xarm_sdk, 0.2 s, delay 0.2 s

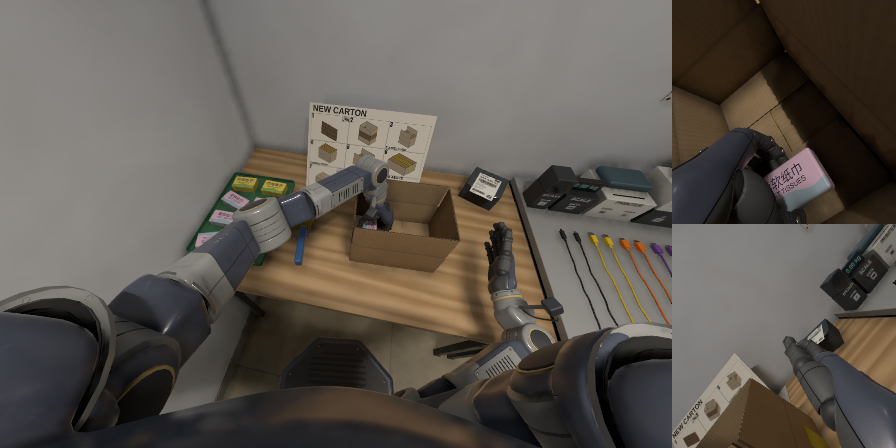R 408 -326 933, 73 68 0, 68 -73 0, 29, tips 55 104 75, 26 143 96, 5 153 102, -18 145 97, -40 123 85. L 515 -86 802, 0 38 -92, 8 92 38, 51, tips 15 -12 124, 21 -77 125, 4 -78 125, -13 -78 122, -27 -76 109. Base. Head 3 56. Camera 103 3 1436, 56 3 -83, 6 -100 0
right.set_servo_cartesian([408.4, -326.2, 932.7, -82.4, -89.9, -54.4])
right.set_gripper_position(260)
right.move_thumb(54.9, 103.6, 74.8)
right.move_index(26.5, 143.1, 96.4)
right.move_middle(4.8, 152.8, 102.2)
right.move_ring(-17.6, 145.3, 97.1)
right.move_little(-40.0, 122.7, 85.4)
left.set_servo_cartesian([514.8, -86.0, 802.0, 157.7, -1.7, 175.5])
left.set_gripper_position(450)
left.move_thumb(14.6, -11.7, 124.3)
left.move_index(21.1, -76.8, 125.0)
left.move_middle(4.3, -78.2, 124.8)
left.move_ring(-12.7, -77.7, 121.7)
left.move_little(-27.5, -75.6, 109.0)
base.move(0.0, 0.0, 0.0)
head.move(3.5, 56.1)

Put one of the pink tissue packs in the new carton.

right.set_servo_cartesian([408.5, -326.1, 932.9, 33.2, -90.0, -170.0])
right.set_gripper_position(259)
right.move_thumb(54.7, 104.0, 74.7)
right.move_index(26.5, 143.5, 97.2)
right.move_middle(4.6, 152.9, 102.2)
right.move_ring(-17.5, 144.8, 97.5)
right.move_little(-39.9, 122.6, 85.5)
left.set_servo_cartesian([514.2, -84.9, 799.6, 157.2, -1.8, 175.6])
left.set_gripper_position(610)
left.move_thumb(15.6, -5.5, 124.3)
left.move_index(21.2, -90.4, 125.8)
left.move_middle(4.3, -90.2, 125.5)
left.move_ring(-12.6, -86.2, 121.8)
left.move_little(-27.5, -88.1, 109.0)
base.move(0.1, 0.1, 0.0)
